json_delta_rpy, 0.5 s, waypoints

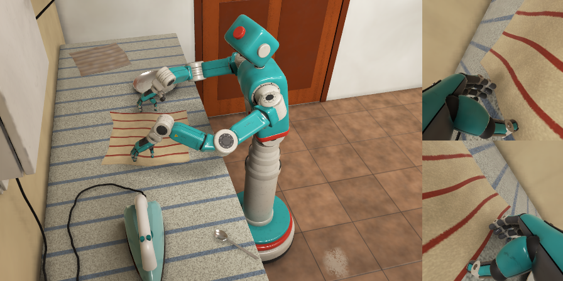R 473 -114 28, 0 0 -100, 99 -17 0, 46, tips 10 3 82, 14 59 83, 3 59 82, -8 60 80, -19 60 72. L 519 150 29, 0 0 -100, -99 17 0, 46, tips 10 -3 82, 14 -59 83, 3 -59 83, -8 -60 80, -19 -60 72. Camera 531 1180 994, -18 -73 -66, -97 23 1

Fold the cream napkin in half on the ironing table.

{"right": {"position": {"x": 2.4, "y": -1.0, "z": -8.8}, "thumb": {"thumb_x": -0.4, "thumb_y": 0.4, "thumb_z": -0.4}, "index": {"index_x": 0.0, "index_y": -0.2, "index_z": 0.0}, "middle": {"middle_x": 0.0, "middle_y": 0.1, "middle_z": 0.0}, "ring": {"ring_x": 0.0, "ring_y": -0.1, "ring_z": 0.0}, "little": {"little_x": 0.1, "little_y": 0.0, "little_z": 0.3}}, "left": {"position": {"x": 1.0, "y": -0.5, "z": -8.9}, "rotation": {"roll": 0.0, "pitch": 0.0, "yaw": 0.4}, "thumb": {"thumb_x": -0.1, "thumb_y": 0.5, "thumb_z": 0.6}, "index": {"index_x": -0.1, "index_y": 0.4, "index_z": 0.0}, "middle": {"middle_x": 0.0, "middle_y": -0.2, "middle_z": 0.0}, "ring": {"ring_x": 0.0, "ring_y": 0.1, "ring_z": 0.0}, "little": {"little_x": 0.0, "little_y": 0.0, "little_z": 0.2}}}
